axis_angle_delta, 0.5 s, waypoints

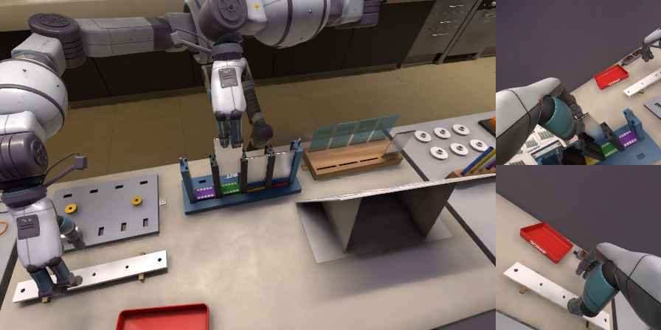R 821 -722 101, 3 0 -100, 98 -18 3, 59, tips 22 19 153, 30 98 155, 5 98 154. L 736 -325 252, 5 -1 -100, -98 18 -5, 0, tips 22 -47 153, 30 -67 154, 6 -67 154. Camera 1136 -459 669, -57 27 -78, 40 91 2

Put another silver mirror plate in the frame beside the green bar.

right position: 0.0 0.0 0.0; gripper: 5.9; thumb: 0.0 0.0 0.0
left position: 0.1 0.1 -4.6; rotation: -0.33 0.78 0.53 0.1; thumb: 0.1 -1.4 -0.5; index: 0.0 0.9 -0.3; middle: 0.0 0.5 -0.2
